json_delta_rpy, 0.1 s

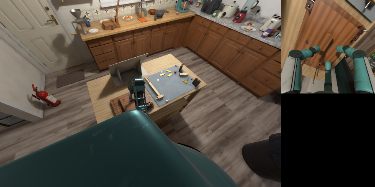R 208 477 151, 0 -2 -100, 4 -100 2, 54, tips 0 -36 153, 31 18 153, -30 18 152. Base. Head 64 56. Camera 61 64 829, 25 50 -83, 90 -44 0

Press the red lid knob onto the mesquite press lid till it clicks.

{"arm": {"grip": 0.36}, "base": {"forward": 6.2, "left": 0.0, "turn_left": 0.1}}
